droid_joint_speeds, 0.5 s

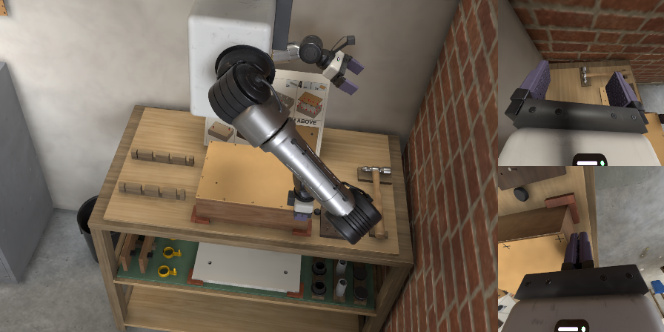R joints 53 18 -127 104 37 -62 -68, 230 -63 125, 0 0 -100, 2 -100 0, 2. L joints -31 14 16 136 32 -44 164, 352 324 373, 89 -13 -44, -18 -98 -6, 94. Torso joints 608. Base. Camera 130 -1105 1416, -5 69 -73, 99 12 5

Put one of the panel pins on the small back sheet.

[0.00, -0.02, 0.01, -0.02, 0.01, -0.01, 0.00, 1.00, 0.00, 0.00, 0.00, 0.00, 0.00, 0.00, 0.00, 0.00, 0.000, 0.000, 0.000, 0.000]
